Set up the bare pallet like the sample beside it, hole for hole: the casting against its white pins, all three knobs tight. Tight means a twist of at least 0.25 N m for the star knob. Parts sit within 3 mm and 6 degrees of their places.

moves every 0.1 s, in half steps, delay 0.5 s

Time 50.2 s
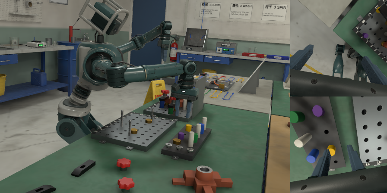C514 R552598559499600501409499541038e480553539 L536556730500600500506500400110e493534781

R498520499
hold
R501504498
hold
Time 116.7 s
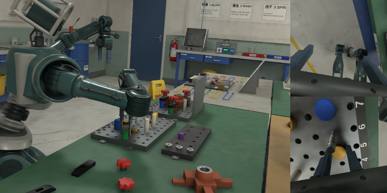C514 R487612569500600500409500541041e498568496 L448556664500600500550500414110e386534690

R501474498
R500478500
R500488500
hold
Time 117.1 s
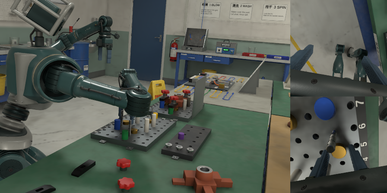C514 R486611570500600500409500541044e498567496 L448556664500600500550500414110e386534690

hold
hold
R500474500500500500492
R505450498
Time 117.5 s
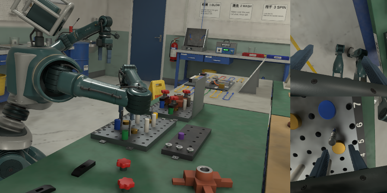C514 R486607569500600501409500541044e498566497 L448556664500600500550500414110e386534690

R524440487e499464488
R548448474e493454472
R570470464e488466459
R584492458
R591502452
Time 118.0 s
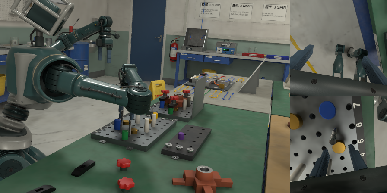C514 R487603569500600501409500541040e499563497 L448556664500600500550500414110e386534690

R590504450
R590504450
R588502449
R587502448
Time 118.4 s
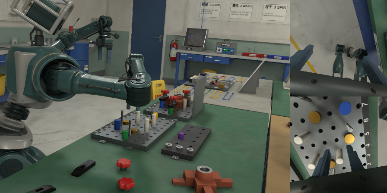C514 R498595563500600501409500541036e496557489 L448556664500600500550500414110e386535690

R583502446
R584504445
R581508445
R569528453
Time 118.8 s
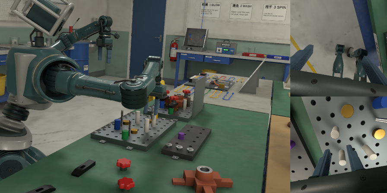C514 R518595553499600501409499541036e494558483 L448556664500600500550500414110e386535690

R551550467
R528560482
R509556495e500508500
R500542500
